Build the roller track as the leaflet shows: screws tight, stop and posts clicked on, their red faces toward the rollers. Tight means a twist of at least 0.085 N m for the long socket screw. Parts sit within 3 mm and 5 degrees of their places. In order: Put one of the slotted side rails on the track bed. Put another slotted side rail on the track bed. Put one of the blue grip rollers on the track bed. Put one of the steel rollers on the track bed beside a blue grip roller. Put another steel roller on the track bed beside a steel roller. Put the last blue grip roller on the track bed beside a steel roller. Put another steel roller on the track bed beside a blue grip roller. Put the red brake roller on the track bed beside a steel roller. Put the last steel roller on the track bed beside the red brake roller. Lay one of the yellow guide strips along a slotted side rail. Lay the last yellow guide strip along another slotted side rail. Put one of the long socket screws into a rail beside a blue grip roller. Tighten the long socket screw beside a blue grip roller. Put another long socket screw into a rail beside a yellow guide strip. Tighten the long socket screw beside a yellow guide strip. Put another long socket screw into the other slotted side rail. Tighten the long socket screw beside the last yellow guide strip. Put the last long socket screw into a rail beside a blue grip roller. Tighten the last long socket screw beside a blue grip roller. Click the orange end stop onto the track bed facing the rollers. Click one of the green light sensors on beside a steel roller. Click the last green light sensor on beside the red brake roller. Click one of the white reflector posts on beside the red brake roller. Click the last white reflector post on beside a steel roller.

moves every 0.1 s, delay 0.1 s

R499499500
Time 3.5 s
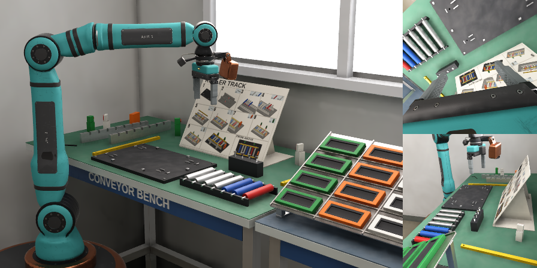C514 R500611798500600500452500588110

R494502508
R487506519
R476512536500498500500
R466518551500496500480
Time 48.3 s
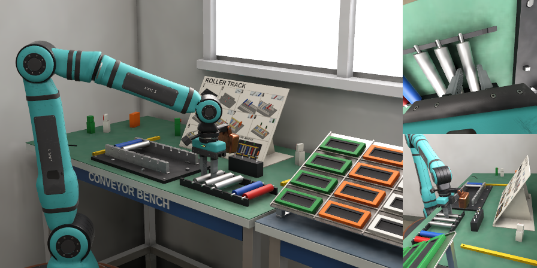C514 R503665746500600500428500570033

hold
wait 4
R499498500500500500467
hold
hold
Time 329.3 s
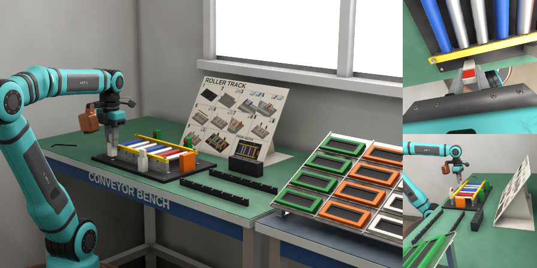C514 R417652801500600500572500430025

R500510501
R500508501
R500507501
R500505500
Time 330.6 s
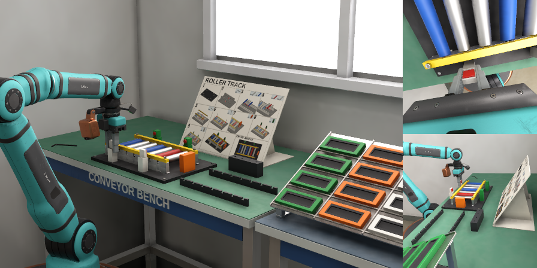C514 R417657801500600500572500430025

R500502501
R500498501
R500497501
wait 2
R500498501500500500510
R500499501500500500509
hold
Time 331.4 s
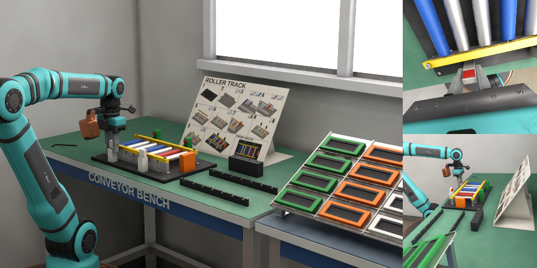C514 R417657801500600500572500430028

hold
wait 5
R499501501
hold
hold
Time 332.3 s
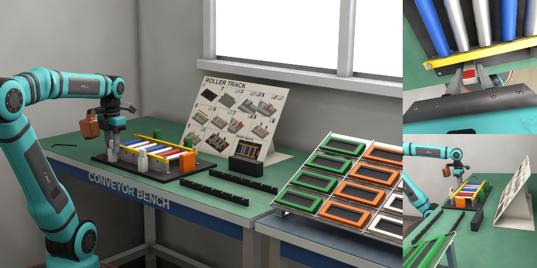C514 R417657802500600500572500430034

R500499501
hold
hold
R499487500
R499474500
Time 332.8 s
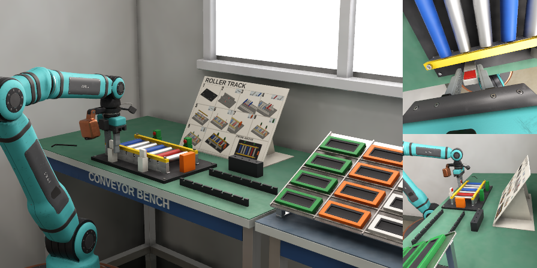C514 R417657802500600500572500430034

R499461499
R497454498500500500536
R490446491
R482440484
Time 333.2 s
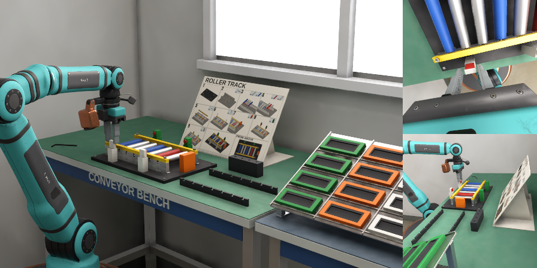C514 R417646802500600500572500430037

R480444481
R483455483
R489474490
R495488496
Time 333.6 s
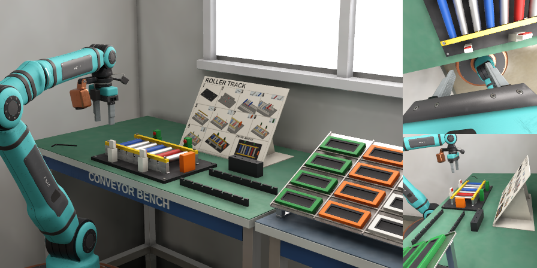C514 R411628796500600500572500430070

R498497499
hold
hold
hold
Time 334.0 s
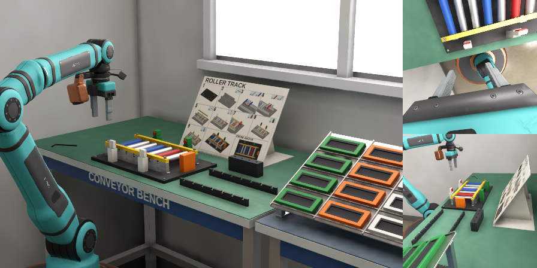C514 R410625795500600500572500430070

hold
hold
hold
hold
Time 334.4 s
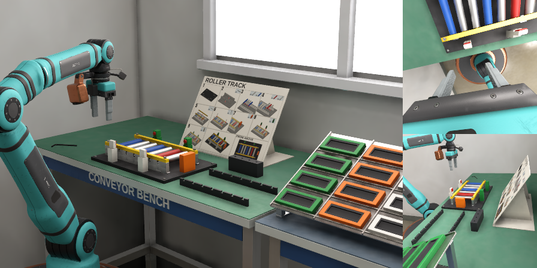C514 R410625795500600500572500430070

hold
hold
hold
hold
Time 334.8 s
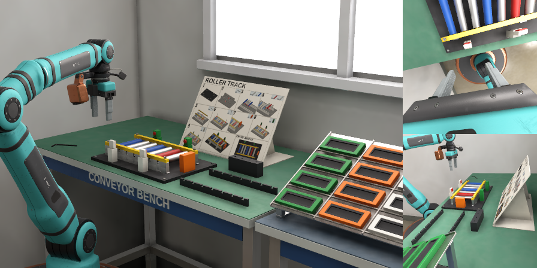C514 R410625795500600500572500430070

done
